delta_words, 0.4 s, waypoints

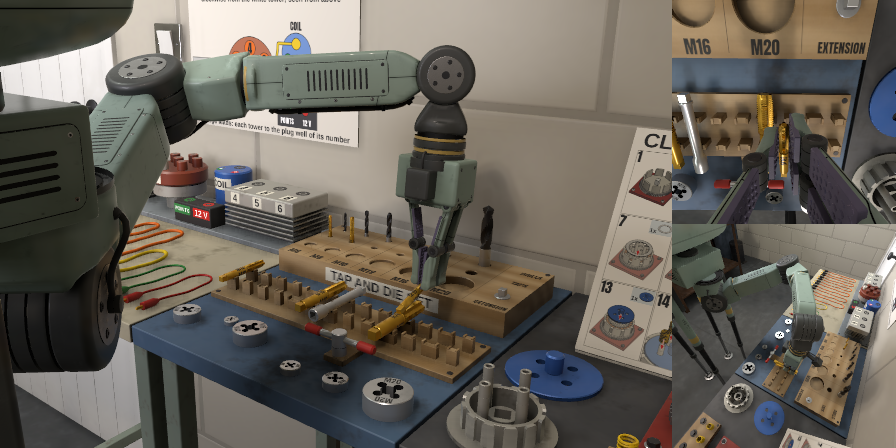R 117 323 825, -6 100 -8, 79 0 -61, 9. Base. Camera 416, 0 30 95, 100 -1 0

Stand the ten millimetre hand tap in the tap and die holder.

R left 42 up 38 away 105 tipaway 21 tipright 16 close 9 B500500500
